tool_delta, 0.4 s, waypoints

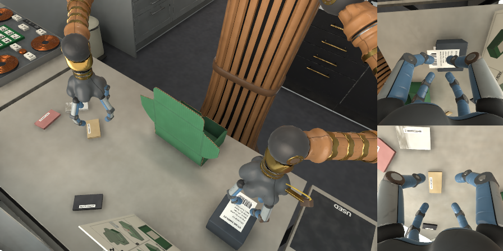R -287 773 665, 0 100 0, 89 0 -45, 104, tips 0 -62 179, 62 0 179, 0 62 179, -62 0 179. L 252 714 312, 0 100 0, 13 0 -99, 50, tips 0 35 179, 34 0 179, 0 -34 178, -34 0 179. Base. Camera 871, 7 78 63, 100 -10 0

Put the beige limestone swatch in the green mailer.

R501500499500500500501t500500500i500500500m500500500r500500500 L501499500500500500501t500501501i500500500m500500500r500500500 B527500500
